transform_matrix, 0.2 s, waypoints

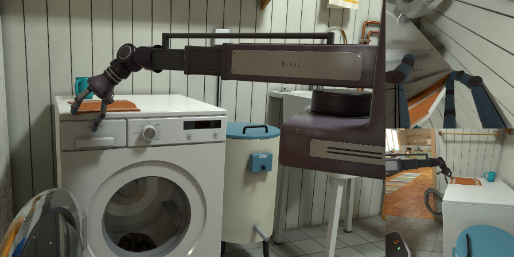R 845 -2 863, 65 30 -70, 59 38 71, 49, tips 0 -81 147, 8 4 147, -7 5 147. Camera -2 979 1052, 40 -90 -19, -91 -41 3
matrix: -0.481 0.590 0.649 0.845 0.874 0.379 0.303 -0.002 -0.067 0.713 -0.698 0.863; gripper: 0.049; thumb: 0.000 -0.081 0.147; index: 0.008 0.004 0.147; middle: -0.007 0.005 0.147

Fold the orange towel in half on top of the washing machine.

matrix: -0.478 0.593 0.648 0.845 0.876 0.373 0.305 -0.002 -0.061 0.714 -0.698 0.863; gripper: 0.039; thumb: 0.000 -0.061 0.151; index: 0.007 0.004 0.146; middle: -0.007 0.004 0.146
